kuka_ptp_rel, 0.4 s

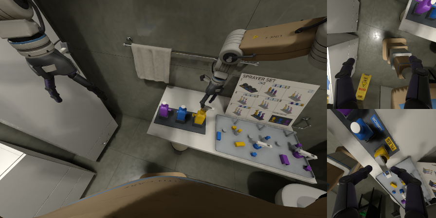R joints 109 18 -131 77 -60 25 -154, 469 -252 230, 0 0 -100, 55 -83 0, 44, tips 0 -30 146, 0 30 147. L joints 146 31 -124 113 -71 42 -105, 343 257 426, 0 0 -100, 0 -100 0, 126, tips 0 75 146, 0 -74 147. Torso joints 624. Base. Camera 92 -2 686, 61 -2 -79, -3 -100 0

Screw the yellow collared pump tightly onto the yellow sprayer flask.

R: PTP_REL {A1 -6.12, A2 -0.85, A3 -1.16, A4 -2.83, A5 3.77, A6 -3.40, A7 -0.22}
R: GRIP(43.5)
